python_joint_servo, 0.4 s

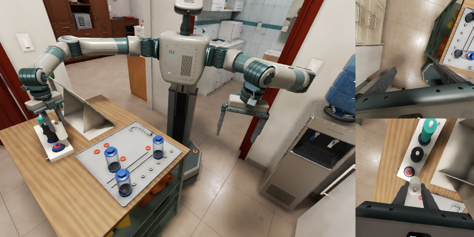R joints 93 58 -99 80 -86 84 -55, 651 -485 170, -1 1 -100, -97 23 1, 41. L joints 94 55 -80 103 -85 103 -131, 587 345 298, 0 0 -100, 0 -100 0, 128. Torso joints 762. Base. Camera 1125 201 727, -79 -15 -60, -24 97 8
right.servo_j([1.625, 1.006, -1.732, 1.399, -1.508, 1.463, -0.952])
right.gripper.move(0.041)
left.servo_j([1.640, 0.958, -1.391, 1.797, -1.479, 1.790, -2.288])
left.gripper.move(0.128)
torso.move(0.762)
base.move(0.000, 0.000, 0.000)

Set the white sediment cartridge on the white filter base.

right.servo_j([1.579, 0.965, -1.728, 1.237, -1.515, 1.426, -1.071])
right.gripper.move(0.033)
left.servo_j([1.640, 0.959, -1.391, 1.798, -1.478, 1.790, -2.287])
